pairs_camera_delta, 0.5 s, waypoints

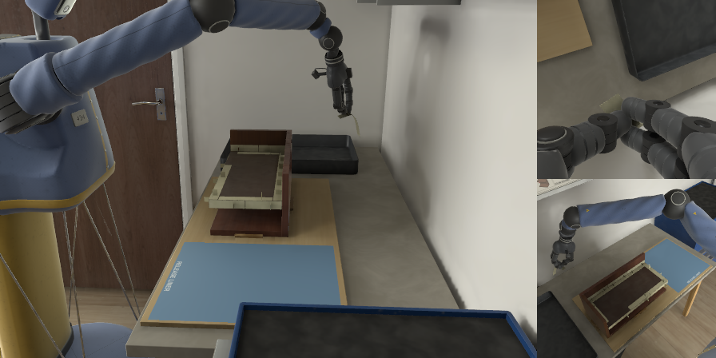R 262 -246 1737, 25 76 60, 34 -65 68, 0, tips 0 -6 175, 15 4 177, -15 5 177. Base. Camera 649, 0 -94 -34

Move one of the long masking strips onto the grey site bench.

position x=+111 y=+114 z=+76 rotation rx=+12.5 ry=+16.7 rz=+8.7 thumb thumb_x=+0 thumb_y=+5 thumb_z=-3 index index_x=+0 index_y=-3 index_z=-1 middle middle_x=+0 middle_y=-5 middle_z=-2 | base forward=+0 left=+0 turn_left=+0.0
